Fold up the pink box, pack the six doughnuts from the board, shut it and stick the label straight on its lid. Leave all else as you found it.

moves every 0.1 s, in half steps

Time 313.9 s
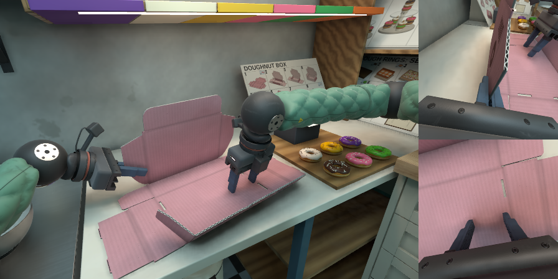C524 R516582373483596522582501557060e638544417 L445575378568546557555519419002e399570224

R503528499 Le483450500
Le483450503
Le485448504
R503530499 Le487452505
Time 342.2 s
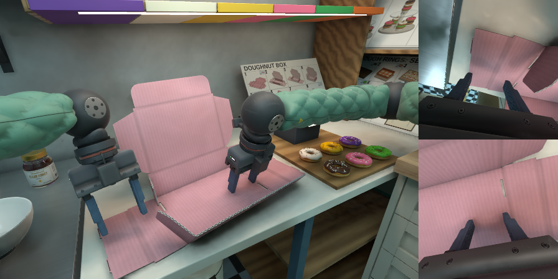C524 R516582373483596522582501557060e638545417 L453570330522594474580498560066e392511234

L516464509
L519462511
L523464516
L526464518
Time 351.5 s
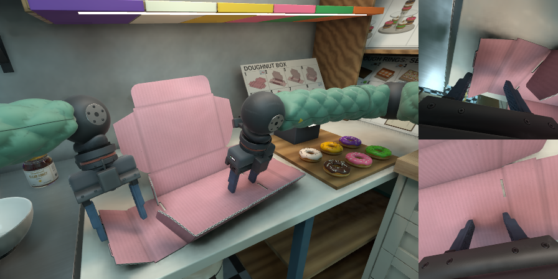C524 R516582373483596522582501557060e638545417 L453573330522594473580499560068e392513234

L516484511
L518486510
L518486513
L516490511
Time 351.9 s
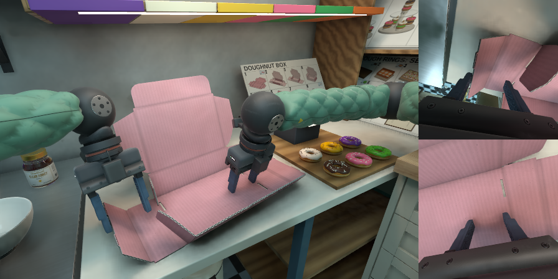C524 R516582373483596522582501557060e638545417 L455570331522594473580499560067e392511237

L512494508
hold
hold
L504498501
L504498501503500499488
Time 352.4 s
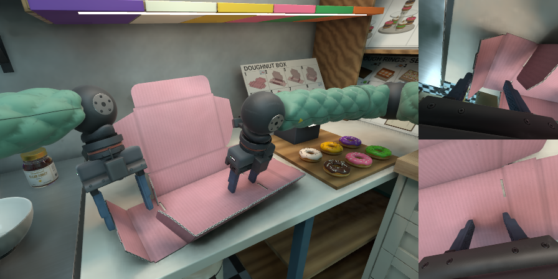C524 R516582373483596522582501557060e638545417 L456570332522594474580498560067e392511237

L504500501505502503500e501494503
L504502501509502508479
L506502502512502511500
L504504501513502509488
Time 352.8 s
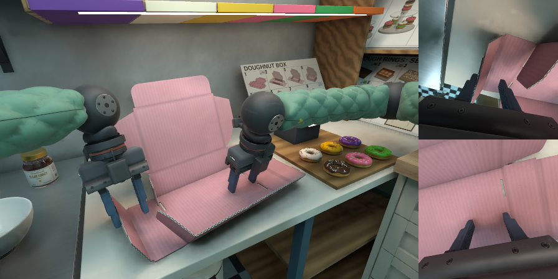C524 R516582373483596522582501557060e638545417 L456570332517596479581499559045e392510236

L504502501512502511500
L504502501512502511489
L504502501514504512500
L504502501514504512488
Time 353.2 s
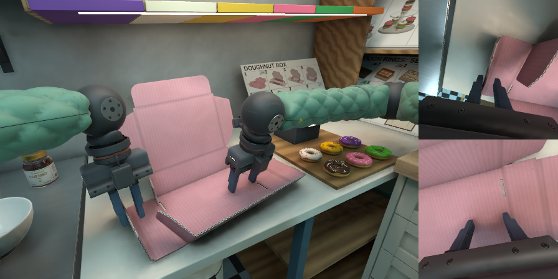C524 R516582373483596522582501557060e638545417 L457572332511598486582499558023e392509234

L504502501512502511500
L504502501512502511489
L503504499512502511500
L504502498512502511500
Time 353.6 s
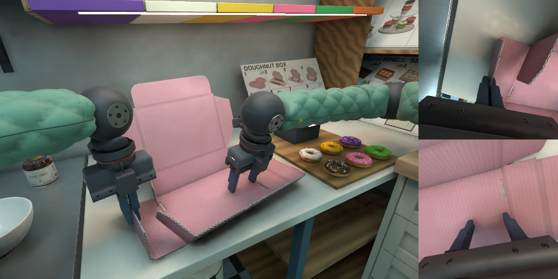C524 R516582373483596522582501557060e638545417 L457573331502600495583501556003e392509232

L506502499507502507500
L506500499
hold
hold
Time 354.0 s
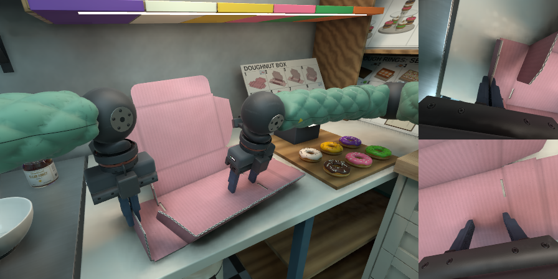C524 R516582373483596522582501557060e638545417 L457573331499600498583502555002e392509232

L506494499
L506490499
L504484501502502504500
L506478502501502506500e504484515
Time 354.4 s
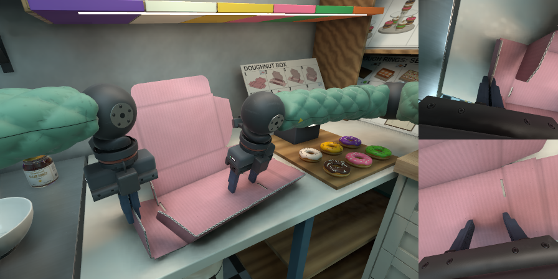C524 R516582373483596522582501557060e638545417 L458572331499600498583502555002e392509232

L509472504497500508500
L513468506496500509500
L516468509495502511500
L519470511494502513500
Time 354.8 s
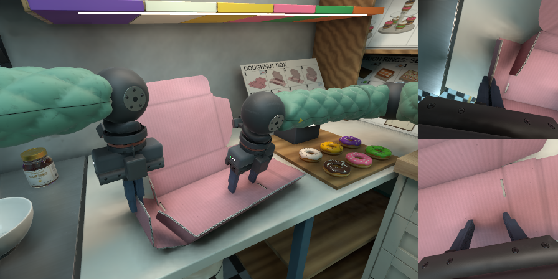C524 R516582373483596522582501557060e638545417 L460565333492599493583510555002e393504238

L523472513494502513500
L526472515494502513500
L527474517494502513500
L529478518494502513500
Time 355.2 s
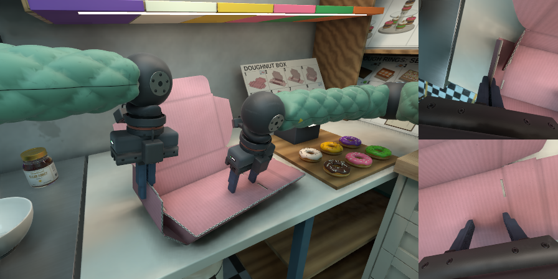C524 R516582373483596522582501557060e638545417 L466560336484598487582521554002e396498249

L529482518494502513500
L529486518494502513500e523476562
L529490518494502513500
L527492517495502511500
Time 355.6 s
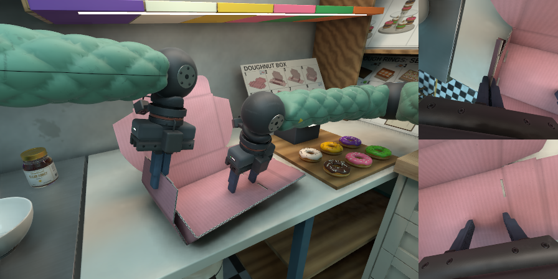C524 R516582373483596522582501557060e638545417 L471557340475595481579531552002e401493261

L524494514496502509500
L523496513497502508500
L518496510
L513498506501502503500
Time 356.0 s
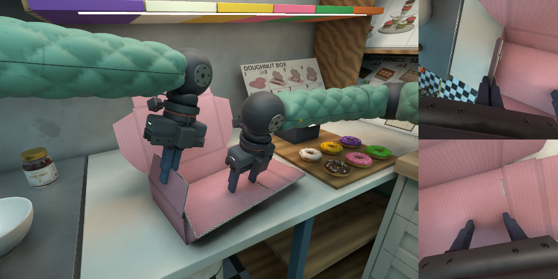C524 R516582373483596522582501557060e637545417 L475557343471593478578536551002e404491269

hold
hold
hold
L502498501503502499520
hold
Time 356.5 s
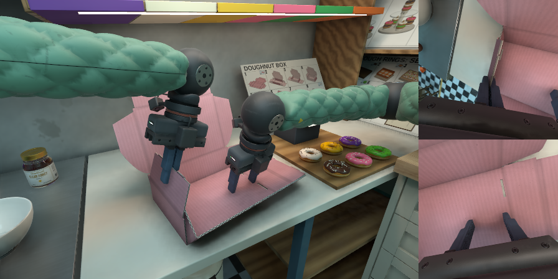C524 R516582373483596522582501557060e638545417 L476557343471593478578536551002e404491270

hold
hold
hold
hold
L503494499501500498496
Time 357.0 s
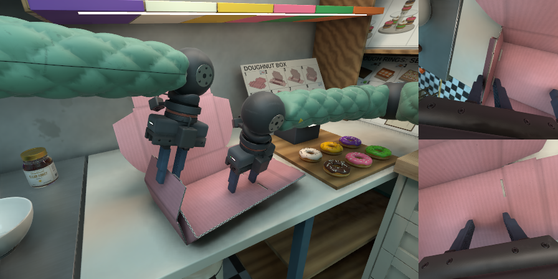C524 R516582373483596522582501557060e637545417 L476557343470593479578536551022e404491270

L503490499505500496500
L503482499507500493518
L501472498510500490500
L498464496510502485527
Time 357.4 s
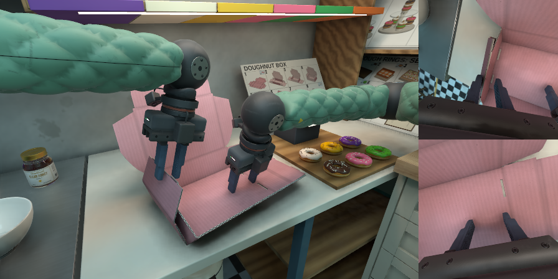C524 R516582373483596522582501557060e637545417 L475554343475595484580530553037e403491266

L491462492510502485500e483502454
L485462487510500485503
L483468483511498484500
L475478480511500484500
